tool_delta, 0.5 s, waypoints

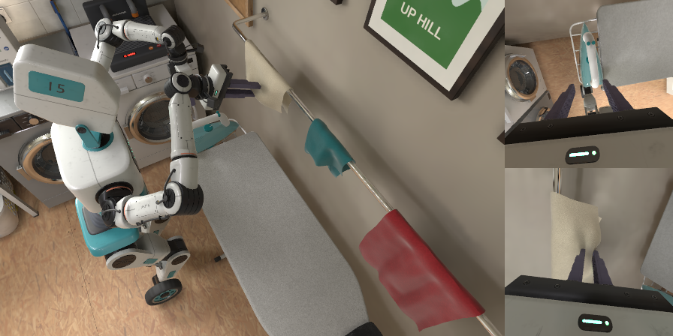R 5 735 784, 79 44 42, -39 90 -21, 19. L -257 950 970, 5 99 -9, 47 -10 -88, 69. Camera 2069, 0 83 55, 100 0 0

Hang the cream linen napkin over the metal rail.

R500508492498500500521
